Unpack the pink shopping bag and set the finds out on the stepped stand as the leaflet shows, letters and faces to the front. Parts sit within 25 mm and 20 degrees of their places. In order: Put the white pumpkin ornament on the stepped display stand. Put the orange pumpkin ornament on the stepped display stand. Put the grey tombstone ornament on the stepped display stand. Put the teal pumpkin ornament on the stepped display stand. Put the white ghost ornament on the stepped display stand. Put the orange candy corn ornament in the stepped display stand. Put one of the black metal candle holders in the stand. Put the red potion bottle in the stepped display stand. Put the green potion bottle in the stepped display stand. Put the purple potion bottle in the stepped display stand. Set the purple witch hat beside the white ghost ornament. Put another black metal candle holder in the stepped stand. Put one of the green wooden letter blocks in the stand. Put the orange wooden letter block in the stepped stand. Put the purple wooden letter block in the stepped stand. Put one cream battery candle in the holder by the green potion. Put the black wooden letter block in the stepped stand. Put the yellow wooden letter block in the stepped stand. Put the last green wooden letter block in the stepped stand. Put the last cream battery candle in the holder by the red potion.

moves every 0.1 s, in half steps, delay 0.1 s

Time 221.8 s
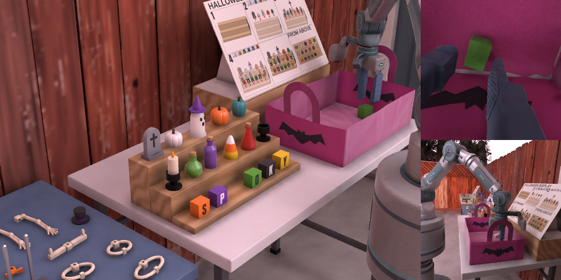C526 R623698745500600500441500581041e628576668

R499496497
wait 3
R500506496500504500500
R500516496500506500500
R500528496
R501532496500502500500
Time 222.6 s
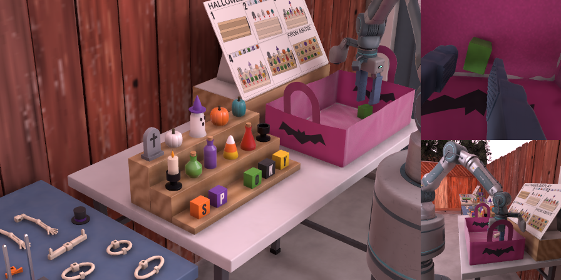C526 R622700745500600500443500583041e628577669

R501532496
R501528498
R502520494
R504514491
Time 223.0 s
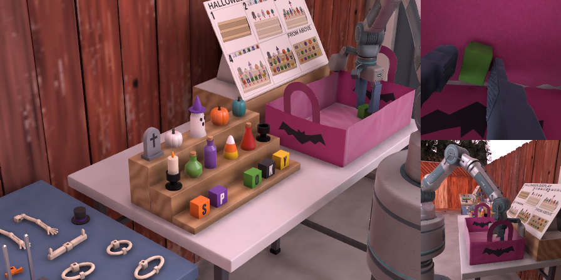C526 R623707745500600500444500583041e628581672

hold
hold
hold
R501498496501500498475
